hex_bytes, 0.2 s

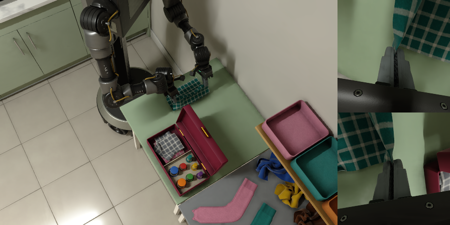R 88 1657 805, 30 91 -27, 48 -39 -78, 3. L 267 1657 914, 21 92 -34, -48 40 78, 3. Base. Camera 1753, 3 91 40, 100 -3 0

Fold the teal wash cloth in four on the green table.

80F73681C81983A7FFF307F38CE80F7D3803803FB1800800800
